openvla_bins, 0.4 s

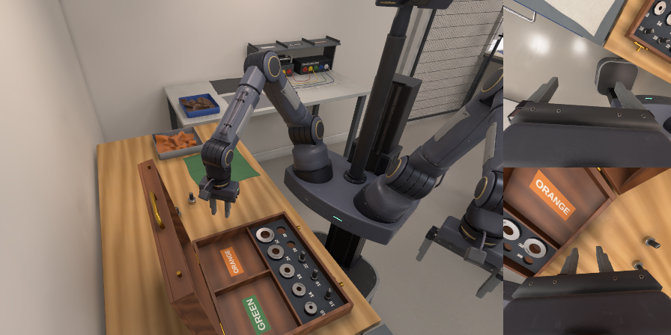R -98 140 924, -2 80 60, -96 -18 20, 34. L 427 226 629, -2 80 60, -70 -44 56, 110. Base. Camera 772, 2 -80 -60

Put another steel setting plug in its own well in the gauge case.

65 111 150 128 128 128 76 128 128 128 128 128 128 255 128 128 128
